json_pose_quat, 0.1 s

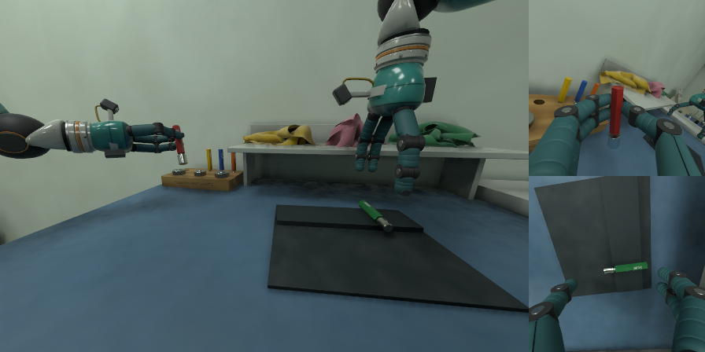R 516 -20 956, 0 0 -100, 97 23 0, 111, tips 0 -64 146, 12 64 146, -12 64 147. L 498 409 1003, 87 -49 -3, -44 -79 42, 8, tips 0 13 144, 12 -13 146, -12 -13 146. Base. Head 24 14. Camera 188 38 1018, 89 40 -25, 41 -91 0
{"right": {"position": [0.516, -0.020, 0.956], "rotation": [0.001, 0.620, 0.785, 0.000], "gripper": 0.111, "thumb": [0.000, -0.064, 0.146], "index": [0.012, 0.064, 0.146], "middle": [-0.012, 0.064, 0.147]}, "left": {"position": [0.498, 0.409, 1.003], "rotation": [0.319, 0.716, -0.031, 0.620], "gripper": 0.008, "thumb": [0.000, 0.013, 0.144], "index": [0.012, -0.013, 0.146], "middle": [-0.012, -0.013, 0.146]}, "base": [0.000, 0.000, 0.000], "head": [0.420, 0.248]}

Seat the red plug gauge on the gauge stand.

{"right": {"position": [0.518, -0.027, 0.946], "rotation": [0.001, 0.626, 0.780, 0.000]}, "left": {"position": [0.520, 0.439, 0.999], "rotation": [0.254, 0.714, -0.042, 0.651], "gripper": 0.000, "thumb": [0.000, -0.010, 0.133], "index": [0.012, 0.007, 0.137], "middle": [-0.012, 0.006, 0.137]}}
